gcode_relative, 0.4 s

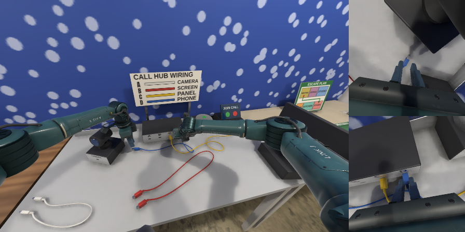R 613 -161 36, 57 1 -82, 1 -100 0, 14. L 597 109 60, 1 -9 -100, 99 10 0, 21. Base. Camera 116 -18 504, 83 -17 -53, -20 -98 0

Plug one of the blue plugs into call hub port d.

T1 G91 G1 X-5.0 Y0.5 Z-0.1 A0.0 B0.0 C0.0 S0.4
